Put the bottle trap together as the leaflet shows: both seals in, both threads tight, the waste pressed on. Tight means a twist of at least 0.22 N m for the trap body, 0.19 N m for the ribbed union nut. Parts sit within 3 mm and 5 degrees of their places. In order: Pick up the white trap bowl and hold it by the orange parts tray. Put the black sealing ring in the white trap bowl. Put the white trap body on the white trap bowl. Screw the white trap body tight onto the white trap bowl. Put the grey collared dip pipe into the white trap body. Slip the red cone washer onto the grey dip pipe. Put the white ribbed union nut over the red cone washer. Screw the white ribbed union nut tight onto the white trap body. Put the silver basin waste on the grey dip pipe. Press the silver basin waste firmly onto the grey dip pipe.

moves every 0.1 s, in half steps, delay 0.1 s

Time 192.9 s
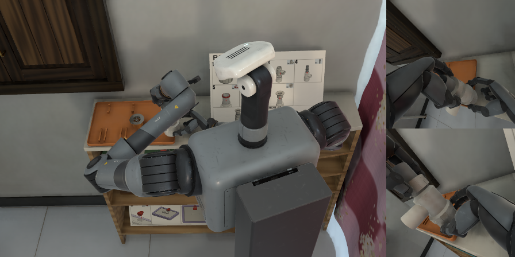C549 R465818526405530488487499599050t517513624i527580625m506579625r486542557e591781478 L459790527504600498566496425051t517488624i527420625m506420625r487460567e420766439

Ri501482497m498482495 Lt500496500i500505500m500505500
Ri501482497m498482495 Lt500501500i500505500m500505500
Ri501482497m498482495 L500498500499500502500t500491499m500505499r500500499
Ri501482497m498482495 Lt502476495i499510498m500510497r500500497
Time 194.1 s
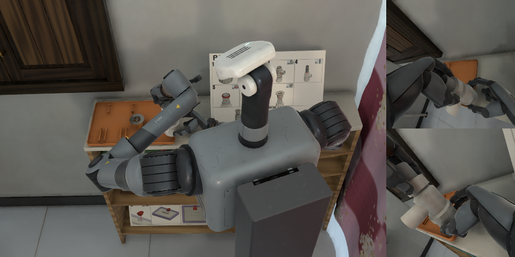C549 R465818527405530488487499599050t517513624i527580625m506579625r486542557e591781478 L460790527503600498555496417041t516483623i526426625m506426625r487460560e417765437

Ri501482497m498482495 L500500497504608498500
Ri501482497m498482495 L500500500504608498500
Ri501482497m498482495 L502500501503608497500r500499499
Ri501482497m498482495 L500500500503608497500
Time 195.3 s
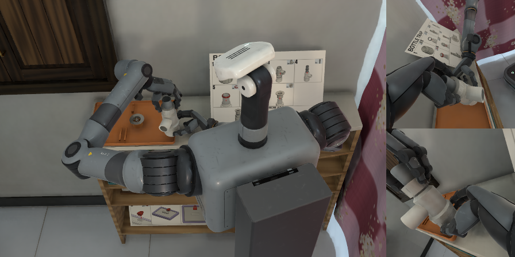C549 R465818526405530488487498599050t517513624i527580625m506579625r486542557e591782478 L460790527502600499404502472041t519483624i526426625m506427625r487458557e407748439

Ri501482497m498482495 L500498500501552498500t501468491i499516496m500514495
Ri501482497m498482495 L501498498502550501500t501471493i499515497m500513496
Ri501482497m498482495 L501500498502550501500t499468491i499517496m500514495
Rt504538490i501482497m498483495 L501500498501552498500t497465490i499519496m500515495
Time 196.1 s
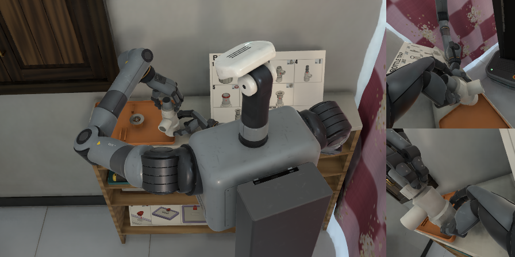C549 R465818527405530490489498599050t517512624i527579624m506578624r486542557e590783476 L460790527502600500401502511040t517483623i526425625m506428624r486457556e413747448

Ri501483498m498483496 L502500501
Ri501483497m498483496
Ri501482497m498483495
Ri501482497m498483495
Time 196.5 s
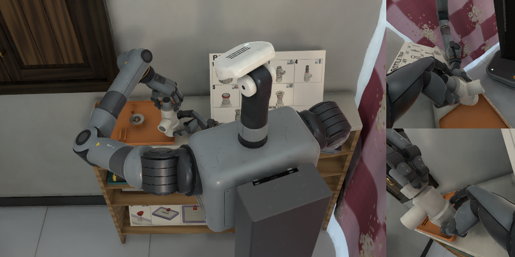C549 R465818527405530490489498599050t517512624i527579624m506578625r486542557e591783476 L460790527502600500401502511040t517482623i526425625m506428625r486457556e413747448

Ri501483497m498483495 L500498497500506500500
Ri501483497m498483496 L501498498500522500500
Ri501483497m498484496 L503498500500528500500
Ri501483497m498484496 L503498500500518500500
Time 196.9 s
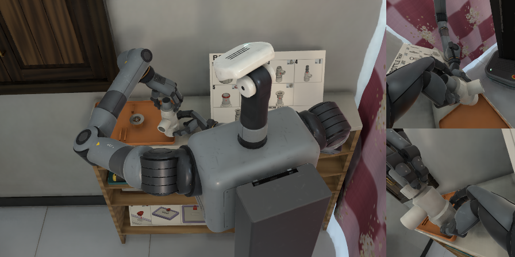C549 R465818527405530490489498599050t517512624i526579624m506578624r486542557e590783476 L460790526502600500402502520040t519482623i526424625m506428624r486457556e415746451

Ri501483498m498484496
Rt504540488i500478496m499480495 Lt502464488i498522494m500518493
Ri500478496m499480495
Ri500479496m499480495
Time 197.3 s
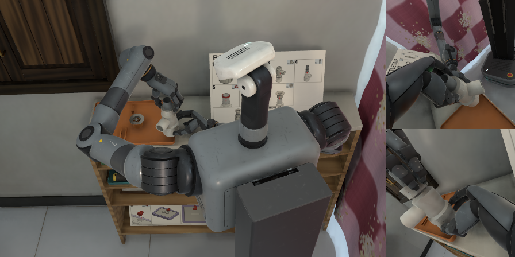C549 R465818527405530490489498599046t517514624i526578624m506576625r486542557e591783476 L460790526502600500403502524037t516481623i526426625m506429624r486457556e415746451

Ri500480496m499481494 L502498501
Ri500480496m499481494 Lt501476495i499514498m500511497
Ri500480496m499481494 Lt500495500i500502500m500502500
Ri500480496m499481494 Lt500500499i500499500m500499500
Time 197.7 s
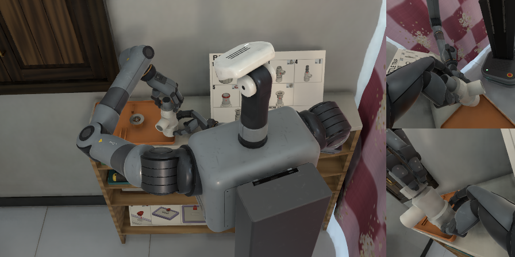C549 R465818527405530490489498599046t517514624i526578624m506576625r486542557e591783476 L460790526501600500403501524039t516482623i526425625m506428625r486457556e415746451

Ri500480496m499481494 Lt500500499
Ri500480496m499481494 Lt500500499i500499499m500498499
Ri500480496m499481494 Lt500501500i500498500
Ri500480496m499481494 Lt500505500i501493500m500492500r500501503
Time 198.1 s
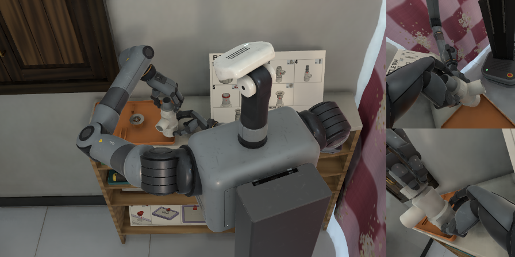C549 R465818527405530489488498599046t517514624i526578624m506576625r486542557e591782477 L460790526502600500403502525044t517485623i526423625m506426625r486457556e415746451

Ri500480496m499481494 Lt500509500i501489500m500489500r500502506
Ri500480496m499481494 Lt500506500i501493500m500491500r500503507
Ri500480496m499481494 Lt500502501i500498500r500501506
Ri500480496m499481494 Li500502500m500499500r500500504
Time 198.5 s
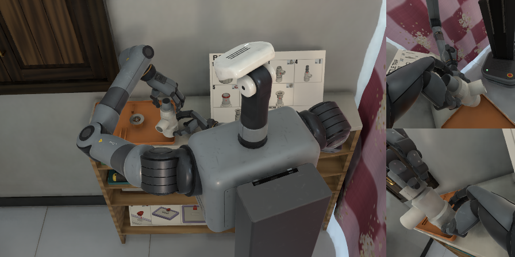C549 R465818526405530489488498599046t516514624i526577624m506576625r486542557e591782477 L460790526502600500403502525061t517492623i527413625m506416625r487459562e415746451

Ri500480496m499481494 Lr500500503
Ri500480496m499481494 Lt500499500
Ri500480496m499481494
Ri500480496m499481494
Ri500480496m499481494
Ri500480496m499481494
Ri500480496m499481494
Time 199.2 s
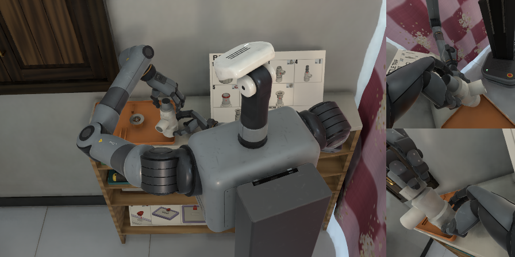C549 R465818527405530489488498599046t516514624i526577625m506576625r486542557e591782477 L460790526502600500403502525059t517491624i527415625m506415625r487460566e415746451

Rt506540488i500480496m499481494
Ri500480496m499481494 L498500499
Ri500480496m499481494
Ri500480496m498481494
Ri500480496m498481494
Ri500480496m498481494
Ri500480496m498481494 L500498500500498500500
Ri500480496m498481494 L498500499500466500500
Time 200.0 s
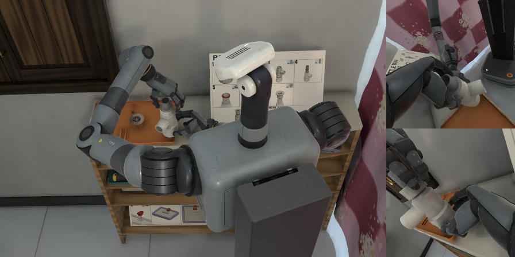C549 R465818527405530489488498599046t516514624i526578625m506576625r486542557e591782477 L460790526502600500403502524059t517491624i527415625m506415625r487460566e415746451

Ri500480496m498481494 L498500499499424502500
Ri500480496m498481494 L497500495499400502500e447508418
Ri500480496m498481494 L498500493502394501500
Ri500480496m498481494 L500500494502396501500
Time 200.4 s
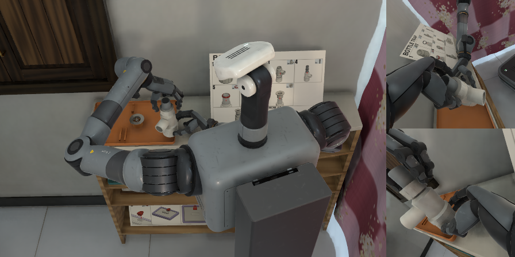C549 R465818526405530489488498599046t516514624i526578625m506576625r486542557e591782477 L459790526500600500408500460059t517491624i527415625m506415625r487460566e406748436

Ri500480496m498481494 L503500497501396498500
Ri500480496m498481494 L501500498501394498500
Ri500480496m498481494 L501500498501396498500e508540470
Ri500480496m498481494 L503500497503396500500
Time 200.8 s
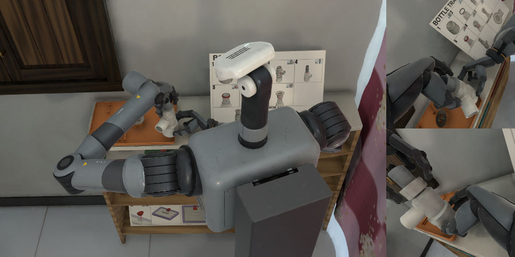C549 R465818527405530489488498599046t516514624i526577625m506576625r486542557e591782477 L459790526501600499463500407059t517491624i527415625m506415625r487460566e403752426

Ri500480496m498481494 L500498497503394500500t500499500i500502500m500502500
Ri500480496m498481494 L500498500503394500500t500496500i500505500m500505500
Ri500480496m498481494 L502498501500398500500
Ri500480496m498481494 L503498500500428500500t500496500i500505500m500505500
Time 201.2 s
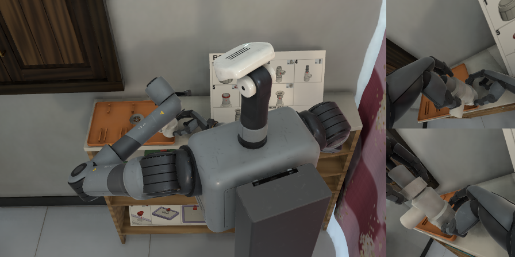C549 R465818526405530489488498599046t516514624i526577625m506576625r486542557e591782477 L458790526502600501539500408053t517488624i527419625m506419625r487460566e413763431

Ri500480496m498481494 Lt500496500i500505500m500505500
Ri500480496m498481494 L500500500500494503500t500496500i500505500m500505500
Ri500480496m498481494 L498498499t500496500i500505500m500505500
Ri500480496m498481494 Lt500501500i500505500m500505500
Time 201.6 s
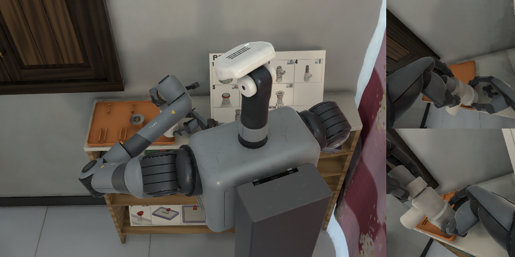C549 R465818526405530489488498599045t516514624i526578625m506576625r486542557e591782477 L458790526501600501551501414045t517486624i526424625m506424625r487460566e415765434

Ri500480496m498481494 Lt501490499m500504499
Ri500480496m498481494 Lt502476495i499510498m500510497r500500497
Rt506540488i500480496m498481493 Lt503462489i499516496m500515494
Ri500480496m498481493 Li499517495m500516494r500500497
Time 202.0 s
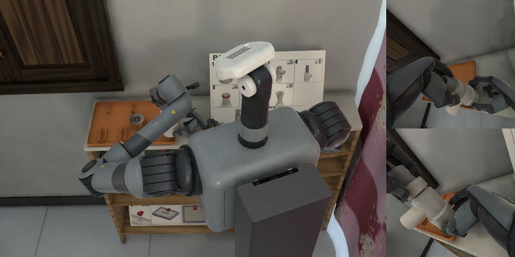C549 R465818527405530489488498599045t517514624i526577625m506576625r486542557e591782477 L458790526500600501551501414042t517484624i526426625m506425625r487460565e415765434

Ri500480496m498481494 Lt503463489i498520495m500519494r500500497
Ri500480496m498481494 Lr500500497
Ri500480496m498481494 L500500500500508500500r500500497
Ri500480496m498481494 L501500498500528500500r500500497
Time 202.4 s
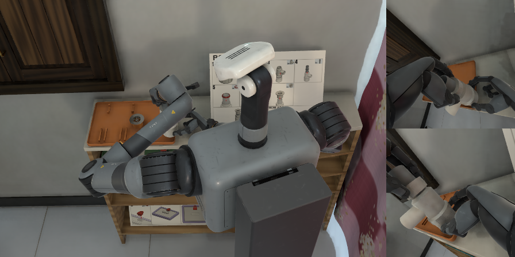C549 R465818527405530489488498599045t517514624i526577625m506576625r486542557e591782477 L458790526501600501550501413041t516483624i526426625m506425625r487460561e415765434

Ri500480496m498481494 L500500497500546500500
Ri500480496m498481494 L498500499500554500500r500499498e466474469
Rt499531489i499481495m500484494 L498500499500548500500t503464488i498519495m500520494r500499498
Rt499509497i499489498m500491498 L500500500502534501500
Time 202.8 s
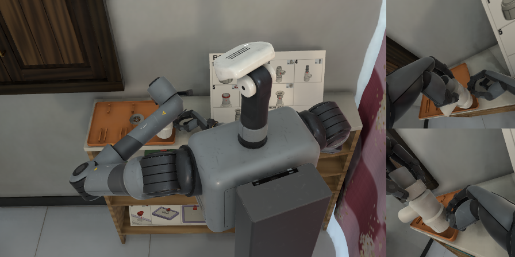C549 R465818526405530489488498599000t520550614i525560621m506556619r486542557e591782477 L458790526500600501516501401033t516479623i526430624m506427625r487459558e409760428

Rt500506499i499489498m500493499 L503500500501524498500
Rt502508498i499488497m500493499 L500498500498490499500m500521492r500499499
Rt502511496i499487496m500492498
Rt502513494i499486495m500492497
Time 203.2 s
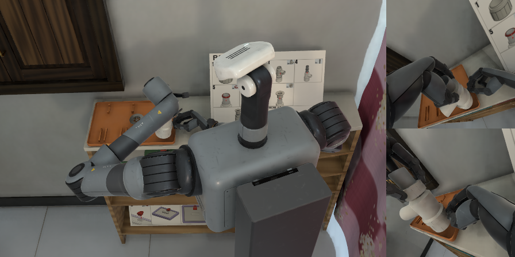C549 R465818527405530489488498599000t519550616i524557623m506551619r486542557e591782477 L458790526500600501514500401035t516480623i526430624m506427625r487458557e408760427

Rt502513494i499485495m500492498
Rt502514493i499484494m500493497
Rt498487507i500501501m500506505r500498510 Lt506462487m500521492r500499500
Rt498489507i500497501m500503505
